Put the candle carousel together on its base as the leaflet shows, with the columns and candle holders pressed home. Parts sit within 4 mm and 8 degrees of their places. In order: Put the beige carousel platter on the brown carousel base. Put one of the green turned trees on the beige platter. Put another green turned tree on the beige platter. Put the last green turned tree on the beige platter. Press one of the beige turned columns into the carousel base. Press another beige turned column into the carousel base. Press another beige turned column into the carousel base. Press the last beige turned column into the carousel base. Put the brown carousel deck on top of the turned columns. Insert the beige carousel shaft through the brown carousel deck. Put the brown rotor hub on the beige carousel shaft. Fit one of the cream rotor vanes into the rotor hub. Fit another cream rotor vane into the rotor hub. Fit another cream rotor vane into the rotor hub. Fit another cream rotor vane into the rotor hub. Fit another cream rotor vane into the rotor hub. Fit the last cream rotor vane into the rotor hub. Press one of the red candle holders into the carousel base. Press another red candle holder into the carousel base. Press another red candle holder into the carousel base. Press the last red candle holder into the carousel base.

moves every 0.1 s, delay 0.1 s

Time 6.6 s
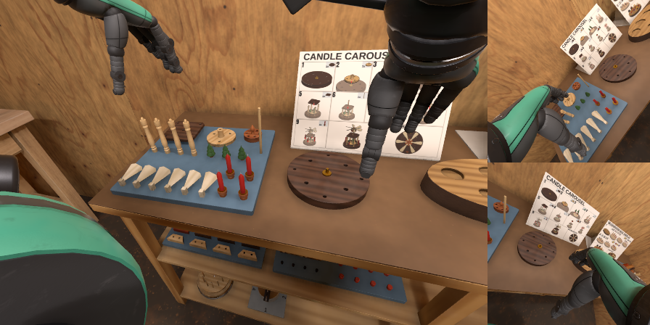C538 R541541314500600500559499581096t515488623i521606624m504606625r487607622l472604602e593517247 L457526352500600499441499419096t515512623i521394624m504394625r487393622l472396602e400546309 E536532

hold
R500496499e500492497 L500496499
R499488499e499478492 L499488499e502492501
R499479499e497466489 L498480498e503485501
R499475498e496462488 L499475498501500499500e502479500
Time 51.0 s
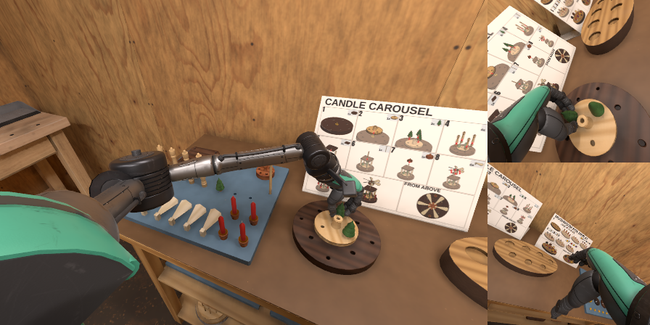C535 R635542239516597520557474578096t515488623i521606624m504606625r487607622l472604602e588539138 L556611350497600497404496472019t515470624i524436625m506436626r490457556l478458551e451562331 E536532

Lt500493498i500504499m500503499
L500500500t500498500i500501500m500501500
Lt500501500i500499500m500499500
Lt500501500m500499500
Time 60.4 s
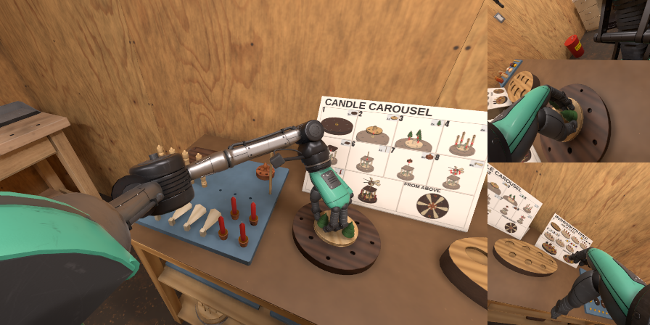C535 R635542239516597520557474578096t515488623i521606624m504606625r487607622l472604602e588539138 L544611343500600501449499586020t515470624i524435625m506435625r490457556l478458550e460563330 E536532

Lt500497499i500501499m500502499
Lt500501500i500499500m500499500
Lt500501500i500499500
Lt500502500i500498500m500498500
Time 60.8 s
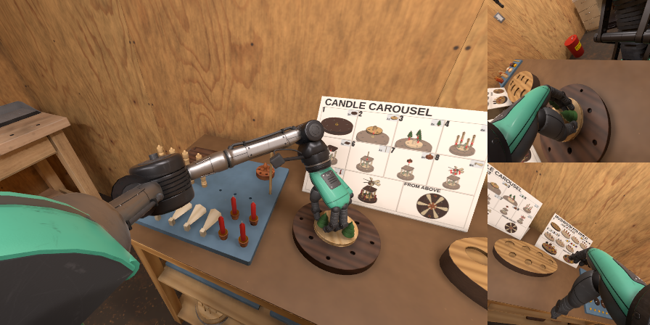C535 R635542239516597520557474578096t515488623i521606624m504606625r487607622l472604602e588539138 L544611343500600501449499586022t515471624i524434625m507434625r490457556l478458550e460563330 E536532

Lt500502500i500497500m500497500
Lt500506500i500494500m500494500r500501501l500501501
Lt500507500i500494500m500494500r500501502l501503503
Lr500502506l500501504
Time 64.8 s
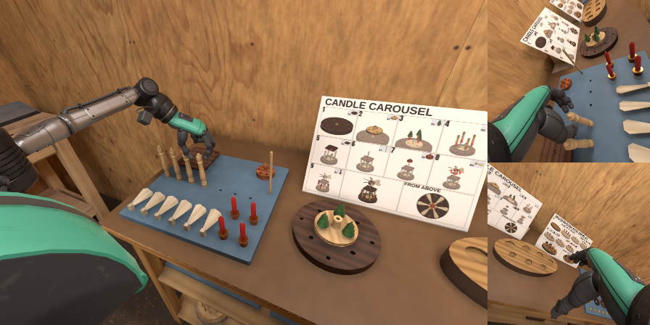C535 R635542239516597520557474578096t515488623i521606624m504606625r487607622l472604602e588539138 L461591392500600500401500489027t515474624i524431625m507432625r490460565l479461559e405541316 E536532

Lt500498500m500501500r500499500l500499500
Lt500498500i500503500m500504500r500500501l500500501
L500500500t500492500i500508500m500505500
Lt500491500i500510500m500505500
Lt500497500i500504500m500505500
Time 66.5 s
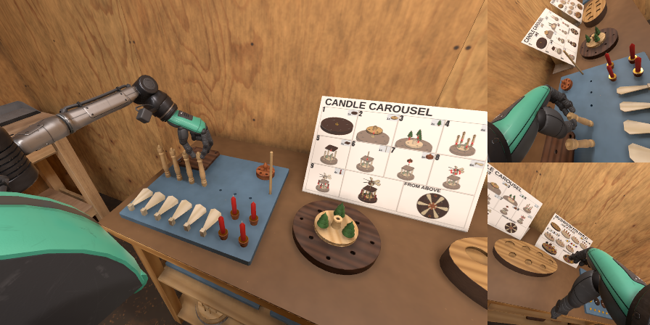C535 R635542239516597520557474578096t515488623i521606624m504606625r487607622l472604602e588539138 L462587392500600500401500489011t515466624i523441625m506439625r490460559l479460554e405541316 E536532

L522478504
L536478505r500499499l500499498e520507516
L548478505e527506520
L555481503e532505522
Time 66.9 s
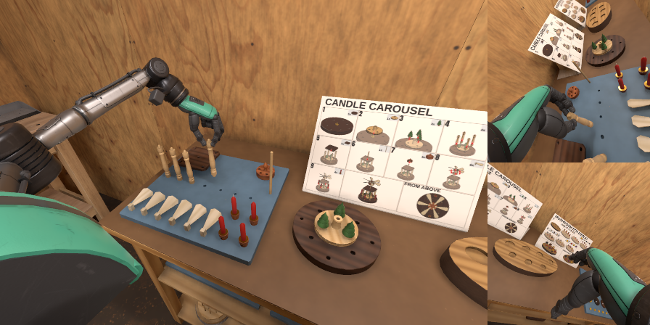C535 R635542238516597520557474578096t515488623i521606624m504606625r487607622l472604602e588539138 L476578394500600500401500489011t515466624i523441625m506439625r491459558l478459552e414543322 E536532

L559485500r499499499
L560489497
L561491494
L561494491t501492498r500498499
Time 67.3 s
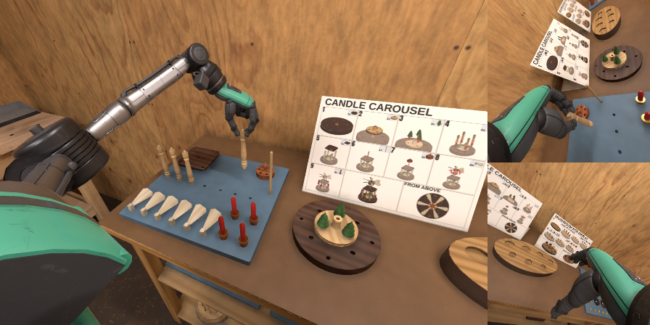C535 R635542239516597520557474578096t515488623i521606624m504606625r487607622l472604602e588539138 L502573393500600500401500489011t515466624i523441625m506439625r490459557l478459551e429545330 E536532

L560497487500500499500
L559500483e531501508
L558502480e530500506
L556504476e529501505
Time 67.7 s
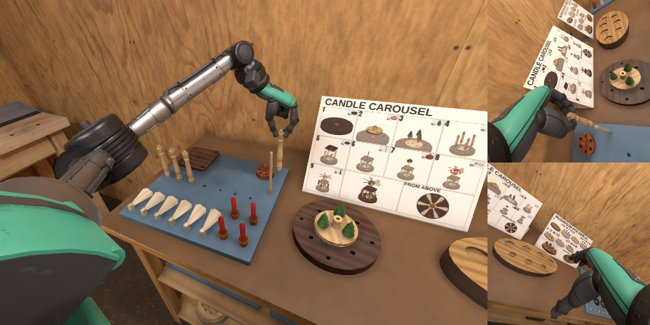C535 R635542239516597520557474578096t515488623i521606624m504606625r487607622l472604602e588539138 L528572386500600500401500489011t515466624i523441625m506439625r490457556l478459551e443546334 E536532

L554506472t500491497i500504498
L551508467t500490497i499505498m500505498
L548510463t500491497
L544512459t501494498i499503499m500504498
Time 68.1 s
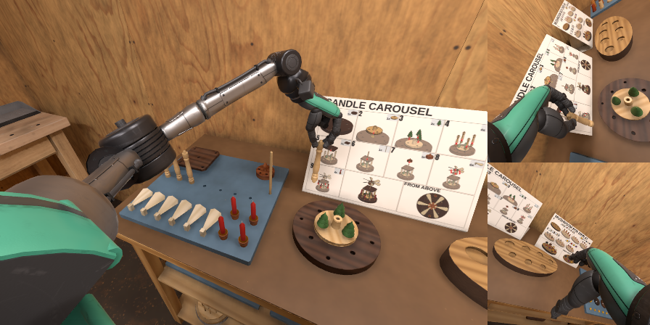C535 R635542239516597520557474578096t515488623i521606624m504606625r487607622l472604602e588539138 L551576372500600500401500489010t514465624i523441625m506439625r490457556l478459551e455548335 E536532

L539513457
L532513458t501493498
L525512461e510504498
L517509469
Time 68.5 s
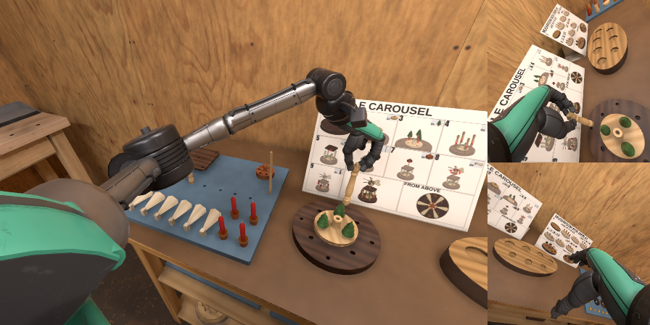C535 R635542239516597520557474578096t515488623i521606624m504606625r487607622l472604602e588539138 L565582354500600500401500489011t515466624i523441625m506439625r490457556l478459551e461552334 E536532

L510506479
L504504489
hold
hold
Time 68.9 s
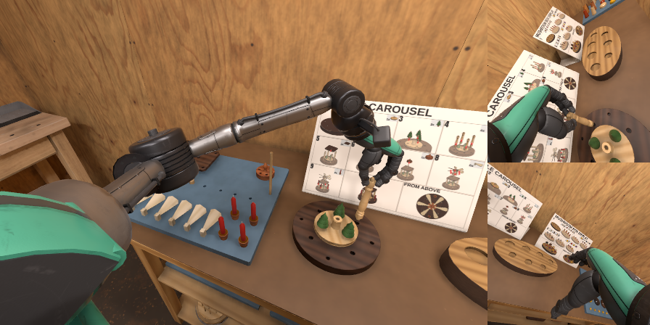C535 R635542239516597520557474578096t515488623i521606624m504606625r487607622l472604602e588539138 L568584348500600500401500489011t515466624i523441625m506439625r490457556l478459551e463553333 E536532

hold
L500503499
L500507498
L500509499
L499508500
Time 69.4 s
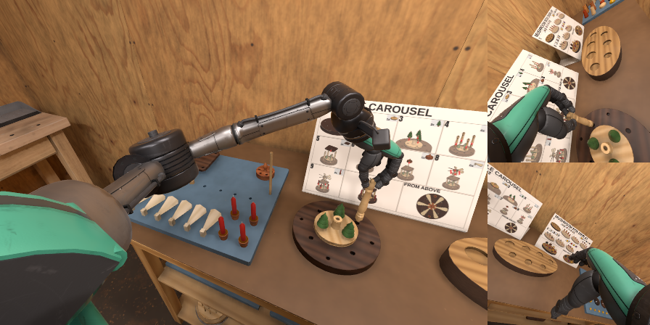C535 R635542239516597520557474578096t515488623i521606624m504606625r487607622l472604602e588539138 L568586348501600500401500489011t515466624i523441625m506439625r490457556l478459551e462554333 E536532

L499505500
hold
L500500500
hold
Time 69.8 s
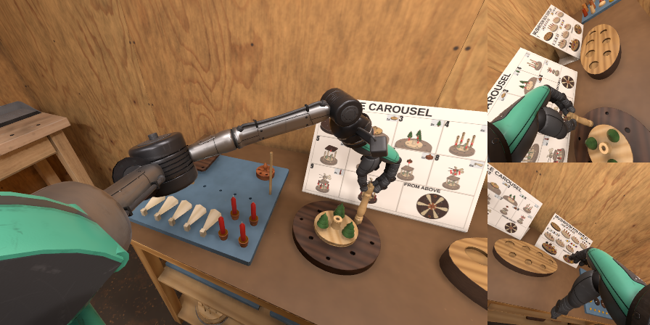C535 R635542239516597520557474578096t515488623i521606624m504606625r487607622l472604602e588539138 L568588348501600500401500489011t515466624i523441625m506439625r490457556l478459551e462554333 E536532

Lt501491497
L500501499501500500500t501487496i499505499m500506498
L500503499
L500507499i499506498
L500509500m500507497
L500506500
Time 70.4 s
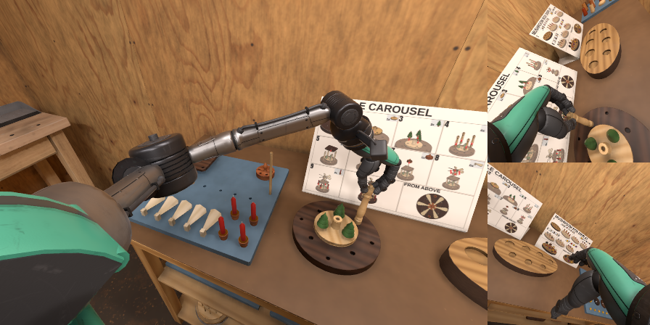C535 R635542239516597520557474578096t515488623i521606624m504606625r487607622l472604602e588539138 L568590348501600501401501489010t515465624i523442625m506439625r490457556l478459551e462555333 E536532

Lt501486495i499506498m500507497
L500501500t502484494i499507498m500508497
L499499500t502482493i499508497m500509496
L500499500
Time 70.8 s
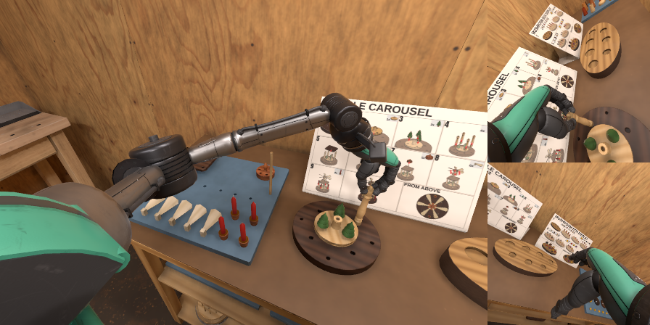C535 R635542239516597520557474578096t515488623i521606624m504606625r487607622l472604602e588539138 L568590348501600501401501489009t515465623i524442625m506439625r490457556l478459551e462555333 E536532

L500499500t501486495i499507498m500508497
Lt501488496i499505498m500507497
hold
Lt500491497i499504498m500505498
Lt500497499i500502500m500502499
Lt500501500i500499500m500499500
Lt500501500i500499500m500499500
Lt500501500i500498500m500498500
Lt500502500i500498500m500498500
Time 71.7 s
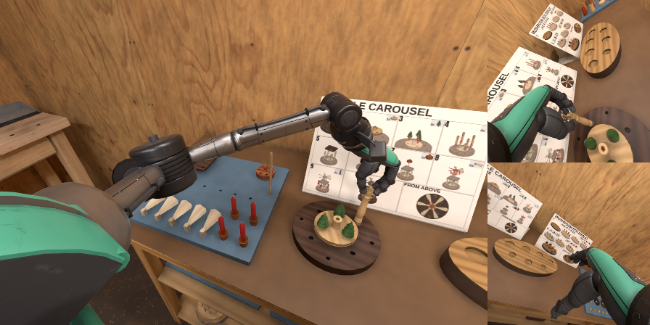C535 R635542239516597520557474578096t515488623i521606624m504606625r487607622l472604602e588539138 L568589348501600501401501489013t515467624i524440625m506437625r490457556l478459551e462555333 E536532

Lt500506500i500493500m500494500r500501501l500501501
Lt500507500i500492500m500494500r500500503l501502503
L500499500m500496500r500501504l500502505
Lr500503505l500501503
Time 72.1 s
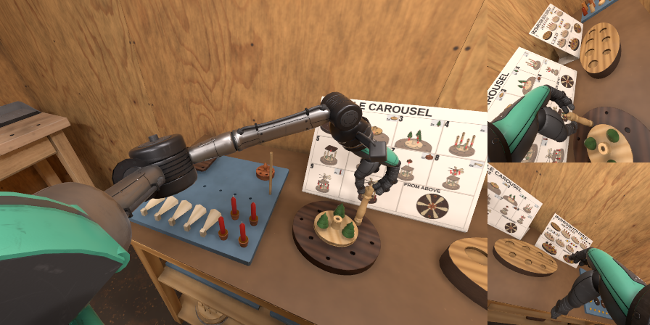C535 R635542239516597520557474578096t515488623i521606624m504606625r487607622l472604602e588539138 L568589348500600501401501489026t515473624i524432625m506431625r490458559l479460554e462555333 E536532

Lt500502501r500503504l500500502
L500498500r500502504l501500502
L500495500r500500502
L499488499r500500502
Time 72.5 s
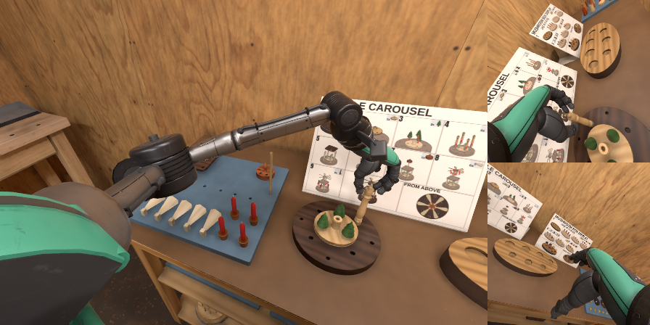C535 R635542239516597520557474578096t515488623i521606624m504606625r487607622l472604602e588539138 L568588348501600501401501489029t515475625i524431625m506431625r490460564l479461557e462555333 E536532

L498481500r500500502l500500502
L491476503
L482476505r500499501l500500502
L466481510r500499501
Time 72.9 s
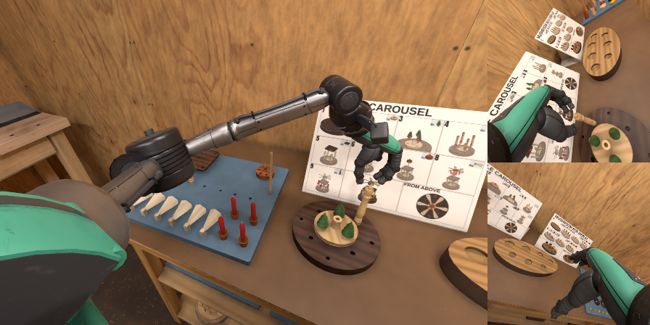C535 R635542239515597520557474578096t515488623i521606624m504606625r487607622l472604602e588539138 L564579349501600501401501489029t515475625i524431625m506431625r490460566l479461559e459552334 E536532

L453485515e460492502
L444490518
L440494519
L439497520
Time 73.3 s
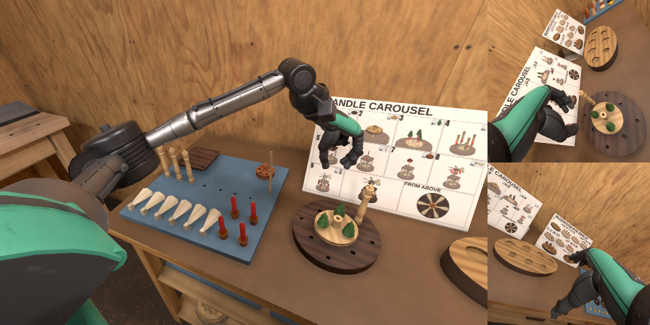C535 R635542238515597520557474578096t515488623i521606624m504606625r487607622l472604602e588539138 L542574356501600501401501489029t515475625i524431625m506431625r490460566l479461559e439549333 E536532

L439499520
L439501521
L439502521
L439503522
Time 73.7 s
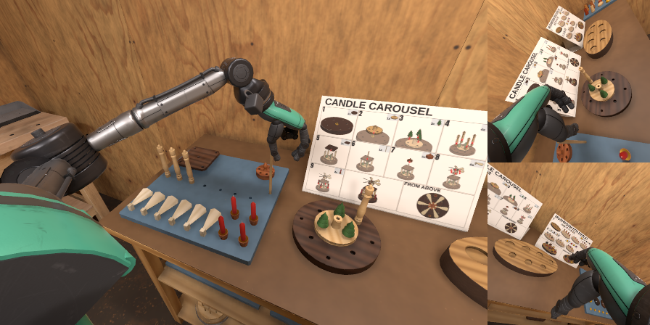C535 R635542239515597521557474578096t515488623i521606624m504606625r487607622l472604602e588539138 L515574365501600501401501489029t515475625i524431625m506431625r490460566l479461559e419546325 E536532

L439504522
L440504522
L441505523
L442506524
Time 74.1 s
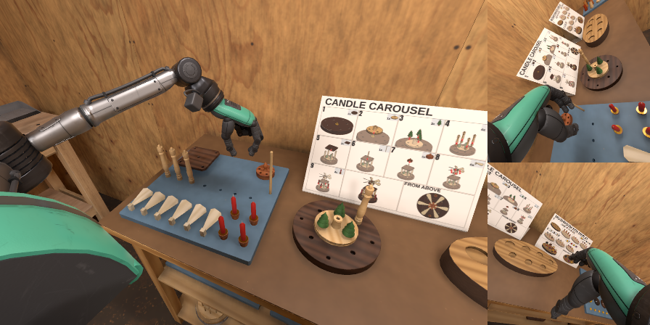C535 R635542239515597521557474578096t515488623i521606624m504606625r487607622l472604602e588539138 L489576375501600501401501489029t515475625i524431625m506431625r490460566l479461559e406540316 E536532

L442507525499500501500
L442507526
L444508527
L450508527
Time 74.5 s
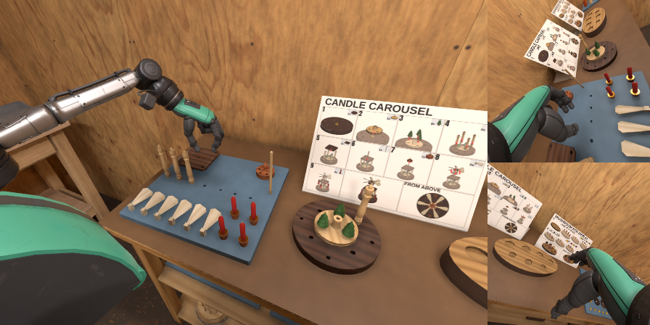C535 R635542238515597521557474578096t515488623i521606624m504606625r487607622l472604602e588539138 L464579386501600500401501489029t515475625i524431625m506431625r490460566l479461559e402536313 E536532

L459509526
L471508522
L483506517e511506511
L493503510
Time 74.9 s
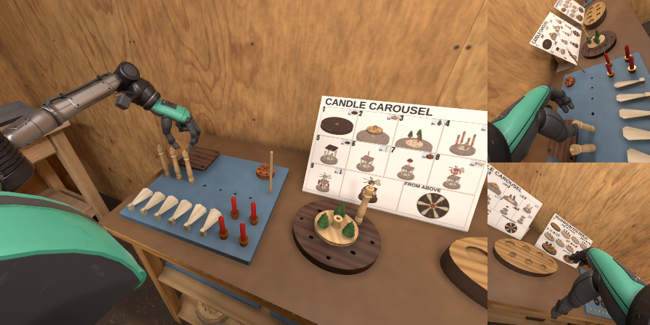C535 R635542238516597520557474578096t515488623i521606624m504606625r487607622l472604602e588539138 L450583396501600500401501489029t515475625i524431625m506431625r490460566l479461559e406540316 E536532

hold
hold
hold
L500509500
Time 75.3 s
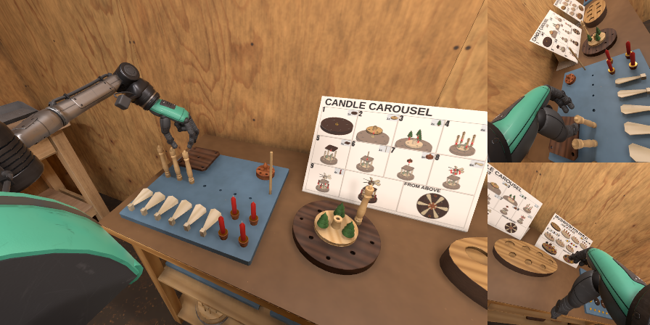C535 R635542239516597520557474578096t515488623i521606624m504606625r487607622l472604602e588539139 L450583397500600500401500489029t515475625i524431625m506431625r490460566l479461559e406540317 E536532

L499518500
L499519500
L500514500
L500507500
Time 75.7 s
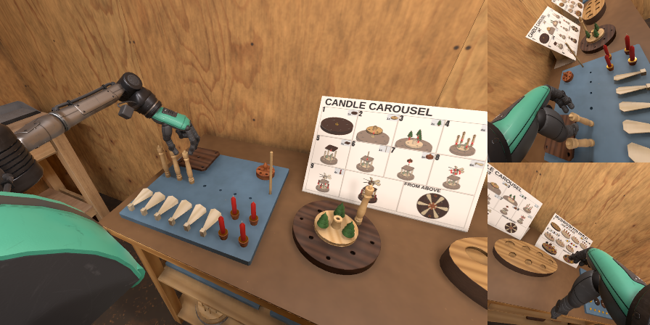C535 R635542239516597520557474578096t515488623i521606624m504606625r487607622l472604602e588539138 L450590397500600500401500489029t515475625i524431625m506431625r490460566l479461559e406541317 E536532

hold
L500500500
hold
Lt500496500i499502501m500503500
L500500500500501500500t500493500i499507501m500509500
L501501500i500511500m500505500
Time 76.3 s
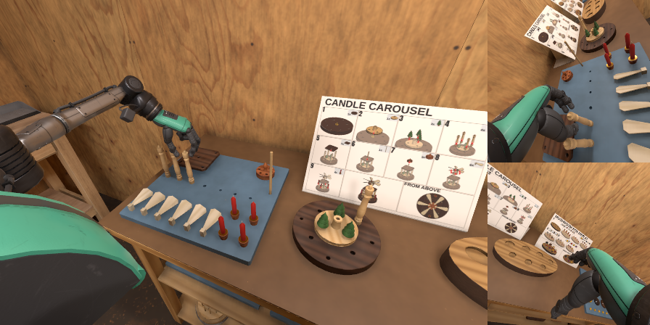C535 R635542239516597520557474578096t515488623i521606624m504606625r487607622l472604602e588539138 L450591397500600500401500489026t515474625i524432626m506433625r490460566l479461559e406541317 E536532

Lt500494500i500507500m500506500
Lt500498499i500503499m500501499
Lt501494498i499503499m500504499r500500499
Lt501490497i499505498m500505498r500500497l500500498
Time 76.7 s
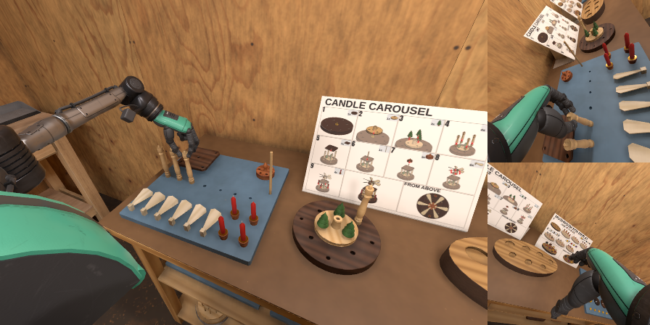C535 R635542239516597520557474578096t515488623i521606624m504606625r487607622l472604602e588539138 L450591397500600500401500490014t515468625i524440626m506439625r490460566l479461559e406541317 E536532

Lt501488497i499506498m500506498l501500497
Lr500500497
Lm499506498r500500497l501499497
Lr500500497
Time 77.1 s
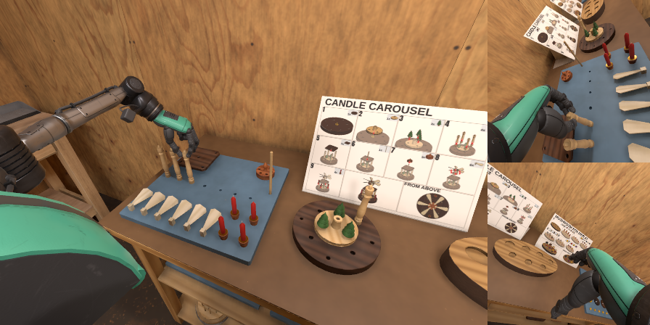C535 R635542239516597520557474578096t515488623i521606624m504606625r487607622l472604602e588539138 L450591397500600500401500490010t515466624i524442625m507439625r490460563l479461557e406541317 E536532

Lr500500497l500500498
Lr500500497l500500498
L500497500
L500489499t500490497r500499497l500499498
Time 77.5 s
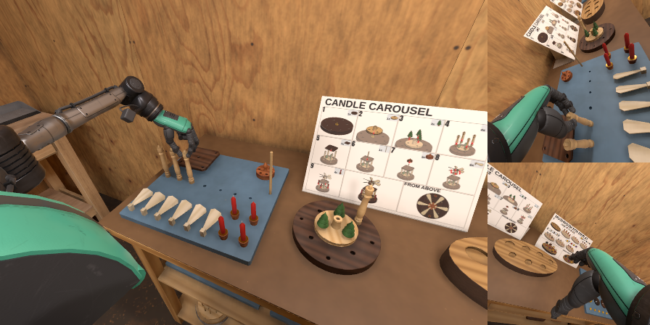C535 R635542239516597520557474578096t515488623i521606624m504606625r487607622l472604602e588539138 L450591397500600500401500490010t515466624i523442625m506440625r490460559l479460554e406541317 E536532

L501479498
L509469493
L518464485r499499499l500499499
L530465475
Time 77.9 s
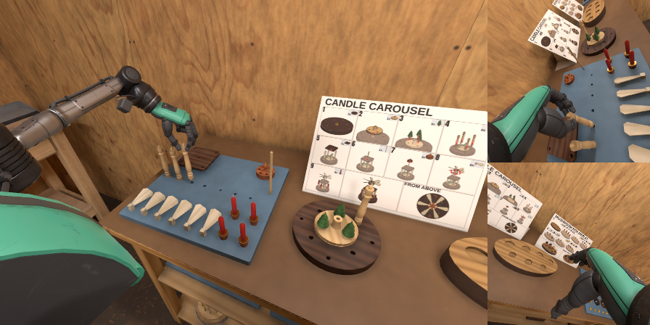C535 R635542239516597520557474578096t515488623i521606624m504606625r487607622l472604602e588539138 L453581395500600500401500490010t515466624i523442625m506440625r490459557l479459552e405539315 E536532

L540468467
L547475462r500499499
L549482461
L550487461
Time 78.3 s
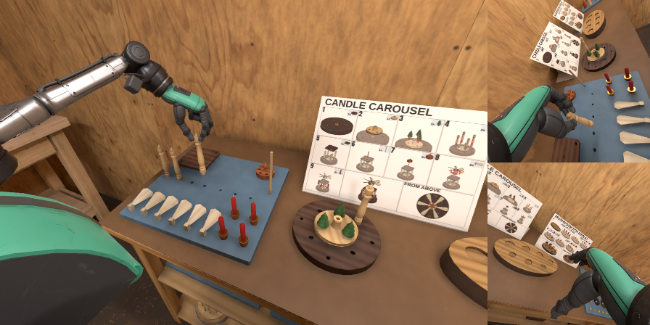C535 R635542239516597520557474578096t515488623i521606624m504606625r487607622l472604602e588539139 L470569380500600500401500490010t515466624i523442625m506440625r490458556l478458551e401535312 E536532

L551490461
L552492461
L553495461
L553498461e517509516
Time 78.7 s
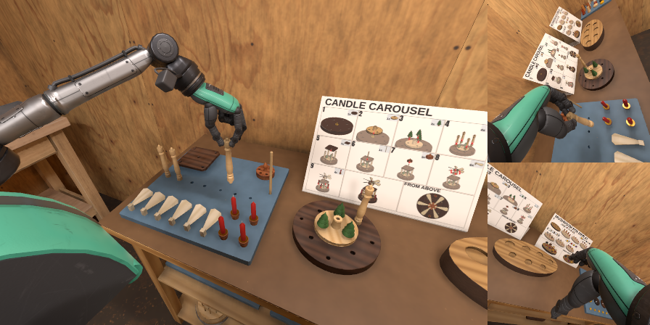C535 R635542239516597520557474578096t515488623i521606624m504606625r487607622l472604602e588539138 L493564363500600500401500490010t515466624i523442625m506440625r490458556l478458551e405537316 E536532

L553500462
L554502463
L554506464
L554508465
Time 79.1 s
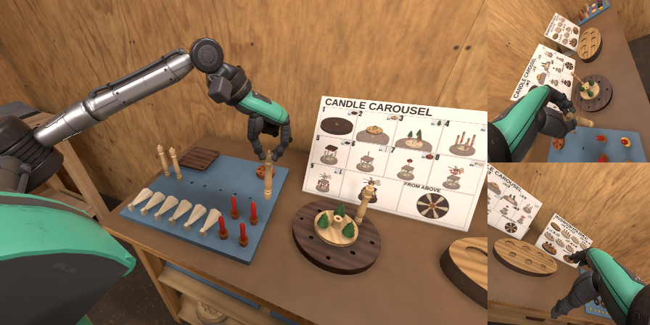C535 R635542239516597520557474578096t515488623i521606624m504606625r487607622l472604602e588539139 L516565346500600500400500490010t515466624i523442625m506440625r490458556l478458551e418543325 E536532

L554512466500499499500e543513519
L554516468e546512516
L554520472e548514513
L549526479
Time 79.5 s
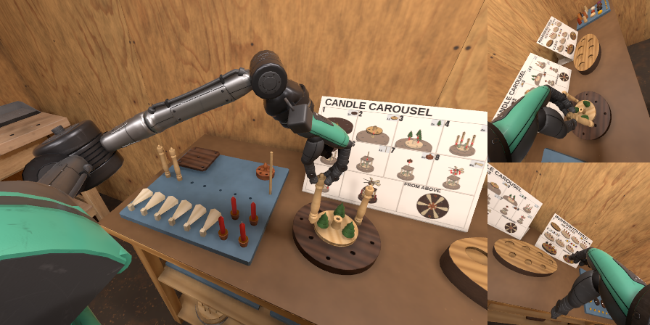C535 R635542239516597520557474578096t515488623i521606624m504606625r487607622l472604602e588540138 L540571332500600500401500489010t515466624i523442625m506440625r490458556l478458551e438549332 E536532

L541528486
L529525493
L518520498
L507511501
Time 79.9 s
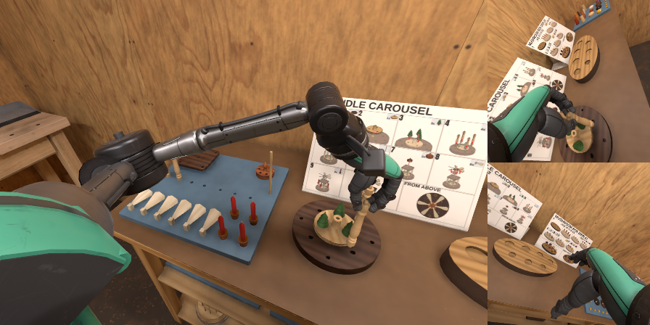C535 R635542238516597520557474578096t515488623i521606624m504606625r487607622l472604602e588539138 L556582326500600500401500490010t515466624i523442625m506440625r490458556l478458551e450555333 E536532

L501504501
hold
hold
L501503502
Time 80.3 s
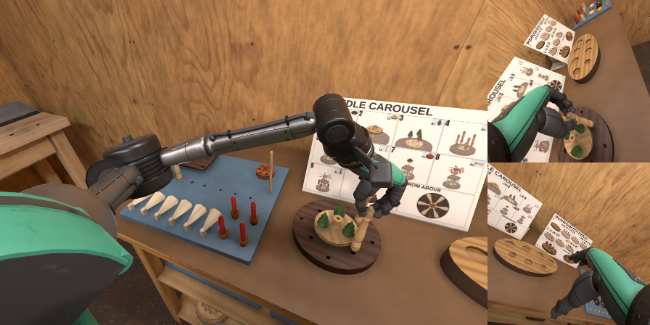C535 R635542239516597520557474578096t515488623i521606624m504606625r487607622l472604602e588539138 L557584326500600500401500489010t515466624i523442625m506440625r490458556l478458551e450555333 E536532

L502507503
L501509502t499491497
L500509501
L500506500
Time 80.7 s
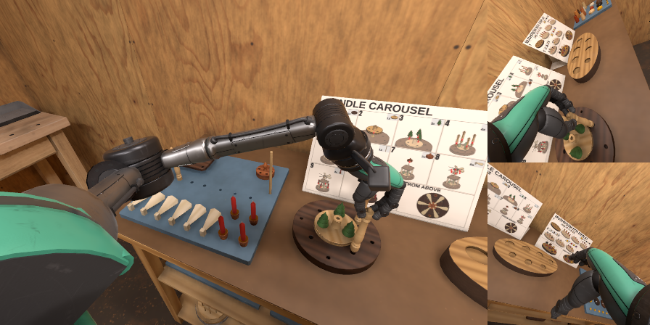C535 R635542238516597520557474578096t515488623i521606624m504606625r487607622l472604602e588539138 L557587327500600500401500489010t514466624i523442625m506440625r490458556l478458551e450556333 E536532

hold
hold
hold
L499501498502500499500t502485495i499506498m500509496
